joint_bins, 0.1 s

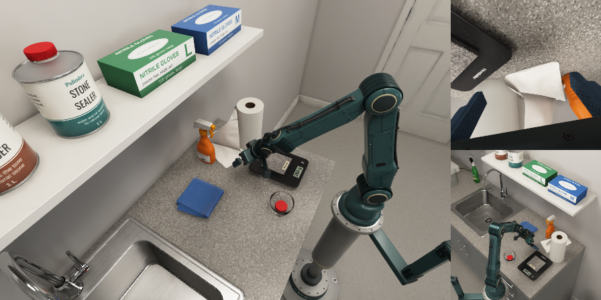R joints 22 15 124 26 19 39, 343 -265 102, 14 -51 -85, 96 27 0, 110. Camera 546 331 819, -13 -67 -73, -97 23 -4

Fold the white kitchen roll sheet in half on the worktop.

done
